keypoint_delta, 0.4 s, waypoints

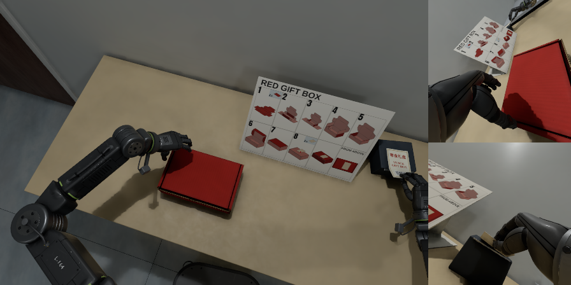R 626 933 271, -12 52 85, 5 -85 52, 0, tips 13 35 104, 17 44 105, 3 44 105, -10 42 101, -23 40 92. L -120 882 337, 8 100 2, -92 8 -38, 72, tips 12 3 105, 18 -81 106, 4 -82 105, -11 -82 102, -23 -82 89. Base. Camera 1027, 0 92 39, 100 0 0

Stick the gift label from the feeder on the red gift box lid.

R500491497499501498500502498t501512495i500493497m500498499r500500500l500500500 L500500500505500501496500499t500500500i500500500m500500500r500500500l500501500 B500500500
